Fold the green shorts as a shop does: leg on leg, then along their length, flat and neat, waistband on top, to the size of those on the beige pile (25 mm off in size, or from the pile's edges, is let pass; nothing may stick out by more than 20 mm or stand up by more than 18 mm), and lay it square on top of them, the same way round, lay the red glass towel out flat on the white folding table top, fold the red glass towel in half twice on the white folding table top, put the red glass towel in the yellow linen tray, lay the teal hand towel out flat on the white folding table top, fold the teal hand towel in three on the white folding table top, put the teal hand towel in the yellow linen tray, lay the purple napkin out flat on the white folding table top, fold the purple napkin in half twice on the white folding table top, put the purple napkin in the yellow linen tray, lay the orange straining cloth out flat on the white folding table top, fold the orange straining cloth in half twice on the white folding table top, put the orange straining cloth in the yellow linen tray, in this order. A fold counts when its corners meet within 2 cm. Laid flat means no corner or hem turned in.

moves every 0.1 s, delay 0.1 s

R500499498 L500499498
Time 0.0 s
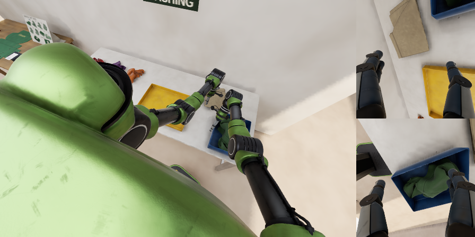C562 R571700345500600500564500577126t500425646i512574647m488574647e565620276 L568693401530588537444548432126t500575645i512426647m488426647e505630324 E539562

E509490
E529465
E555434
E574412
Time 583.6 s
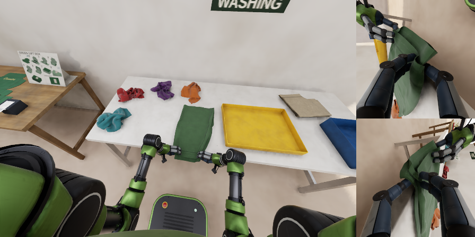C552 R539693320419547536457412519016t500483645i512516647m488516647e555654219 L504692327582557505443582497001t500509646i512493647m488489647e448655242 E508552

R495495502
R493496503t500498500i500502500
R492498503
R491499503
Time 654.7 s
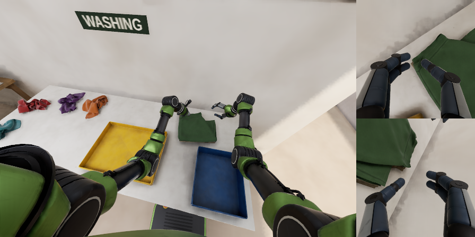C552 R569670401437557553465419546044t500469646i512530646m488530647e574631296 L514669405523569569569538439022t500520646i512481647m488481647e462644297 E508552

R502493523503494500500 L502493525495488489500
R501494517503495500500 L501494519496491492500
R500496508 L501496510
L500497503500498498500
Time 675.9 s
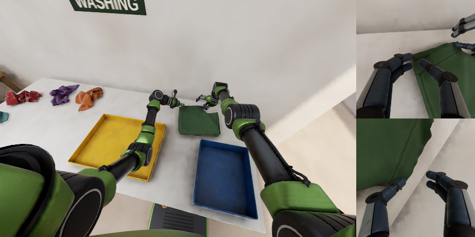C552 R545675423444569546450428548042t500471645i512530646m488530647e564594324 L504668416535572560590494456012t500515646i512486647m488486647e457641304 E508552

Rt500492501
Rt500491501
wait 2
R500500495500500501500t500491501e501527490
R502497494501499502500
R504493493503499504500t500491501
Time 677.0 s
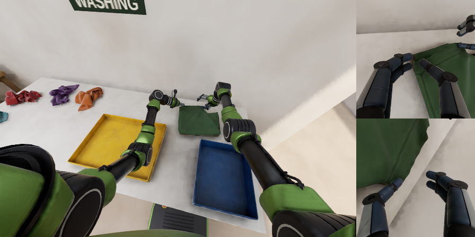C552 R546670422440565547453424544050t500463646i512530646m488530647e565609317 L503667415534572560590494456012t500515646i512486647m488486647e457640304 E508552

R514494490t500505500
R515496491t500507499
R515497491
R516498491
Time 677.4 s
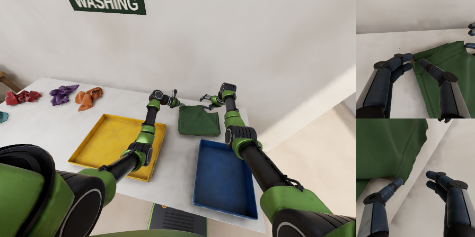C552 R551670419438562548455422542047t500465646i512530646m488530647e568617313 L503668415535572560590494456012t500515646i512486647m488486647e457641304 E508552

R516498491
R516498491
R515498492
R513499493
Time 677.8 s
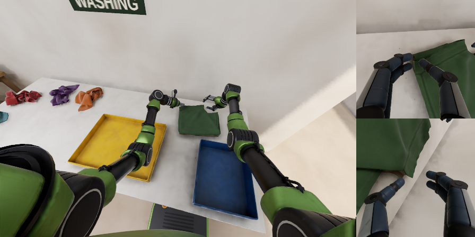C552 R557669416438562548455421542044t500468646i512530646m488530647e571619310 L503668415535572560590494456012t500515646i512486647m488486647e457641304 E508552

R510499494
hold
hold
hold
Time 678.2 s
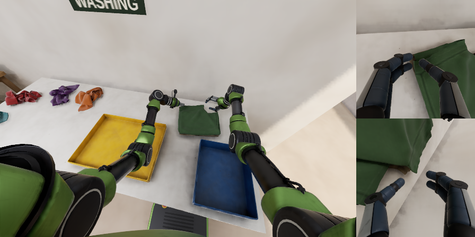C552 R561669414438562548455421542044t500468646i512530646m488530647e572621309 L503668415535572560590494456012t500515646i512486647m488486647e457641304 E508552

hold
hold
R500499499
R500499500
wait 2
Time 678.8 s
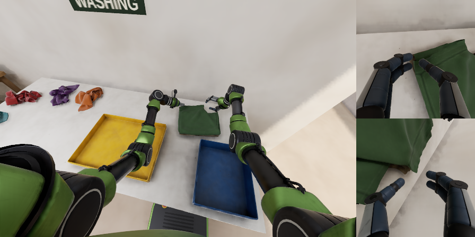C552 R561669414438562548455421542044t500468646i512530646m488530647e573621309 L503668415535572560590494456012t500515646i512486647m488486647e457641304 E508552

hold
R498498500500502500500
R496496502500504500500
R493493505500508500500
R491491507500510499500
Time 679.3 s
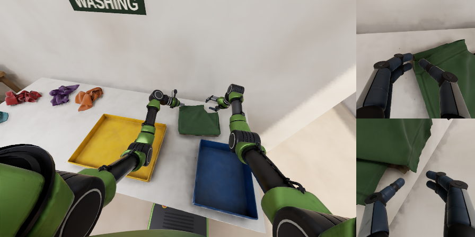C552 R561669415439562549456421543044t500468646i512530646m488530647e572620309 L503668415535572560590494456012t500515646i512486647m488486647e457641304 E508552

R489491507500512499500
R488492507499513499500
R487495507499512500500
R486497507500509500500
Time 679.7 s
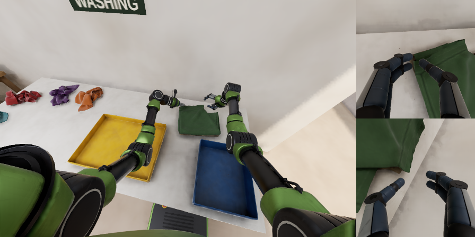C552 R558666418447563557461422549044t500468646i512530646m488530647e569622309 L503668415535572560590494456012t500515646i512486647m488486647e457641304 E508552

R486498506
R486499505
R486500505
R486501505
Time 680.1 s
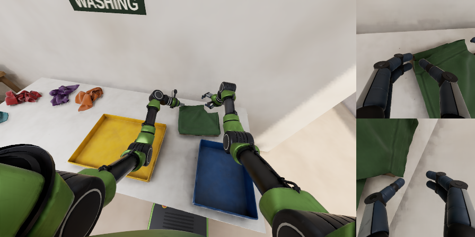C552 R553666421451563561465422552044t500468646i512530646m488530647e566621310 L503668415535572560590494456012t500515646i512486647m488486647e457641304 E508552

R490504504
R494508503
R498512501
R500513500
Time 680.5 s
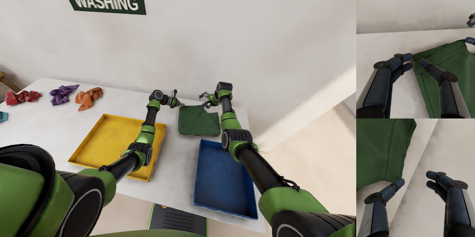C552 R549667423451563561465422552044t500468646i512530646m488530647e564619311 L503668415535572560590494456012t500515646i512486647m488486647e457641304 E508552

R502514499
R503514499
R503511499
R502508499
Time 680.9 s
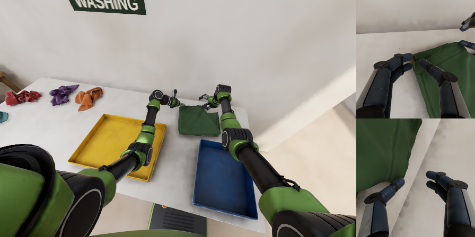C552 R550673423451563561465422552044t500468646i512530646m488530647e565618312 L503668415535572560590494456012t500515646i512486647m488486647e457641304 E508552

R501505499
hold
hold
hold
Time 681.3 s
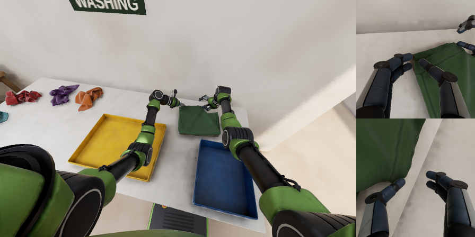C552 R550675424451563561465422552043t500470645i512530646m488530647e565617313 L503668415535572560590494456012t500515646i512486647m488486647e457641304 E508552

L500499499
hold
R500501499t500498500
R500502499
R500504499t500497500
R499504499
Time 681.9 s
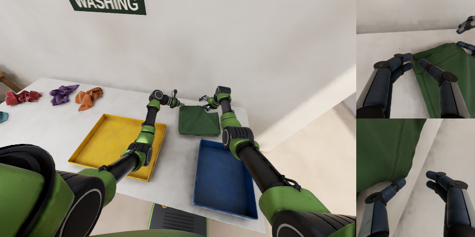C552 R550675424451563561465422552041t500471645i512530646m488530647e565617313 L504668415535572560590494456012t500515646i512486647m488486647e457641304 E508552

Rt500495501
hold
Rt500493502
Rt500492502
R500499499
Rt500491502
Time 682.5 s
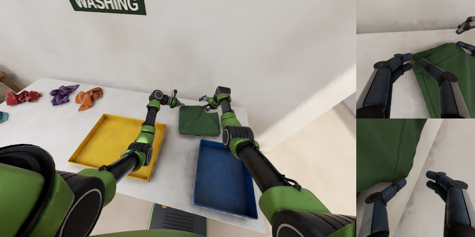C552 R550676424451563561465422552041t500472645i512530646m488530647e565617314 L504668416535572560590494456012t500515646i512486647m488486647e457641305 E508552

hold
R499501498t500491501
hold
hold
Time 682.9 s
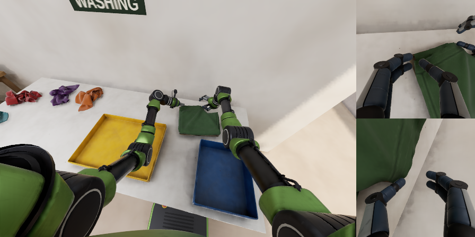C552 R550675424451563561465422552043t500470645i512530646m488530647e565617313 L504668416535572560590494456012t500515646i512486647m488486647e457641304 E508552

R501502498t500492501
R503502498500501500500
R506503498
R508504498
R509505497t500492501
